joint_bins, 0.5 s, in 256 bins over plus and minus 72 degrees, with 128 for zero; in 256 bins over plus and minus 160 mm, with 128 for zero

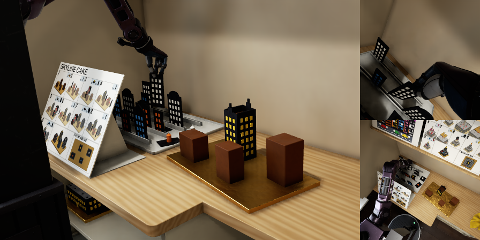R joints -33 122 -54 83 55 -7 136, 230 -701 191, 0 -2 -100, 10 -100 2, 0, tips 12 30 105, 20 41 105, 5 45 106, -9 35 50, -18 34 45. Torso joints 770. Base. Camera -939 173 486, 73 -61 -31, -65 -75 -8

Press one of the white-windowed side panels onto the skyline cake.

169 138 105 134 105 143 109 0 128 128 128 128 128 128 128 128 128 128 128 128 128 128 128 128 128 128 128
